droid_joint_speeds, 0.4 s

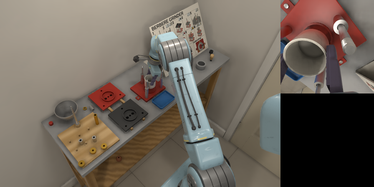R joints 26 55 -13 73 11 68 51, 616 -300 892, 12 22 -97, 86 -51 -1, 59. Torso joints 523. Base. Camera 19 331 1705, 49 -46 -74, -69 -73 0

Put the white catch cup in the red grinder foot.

[0.00, 0.07, 0.01, 0.00, 0.05, -0.08, 0.00, 0.31, 0.000, 0.000, 0.000, 0.000]
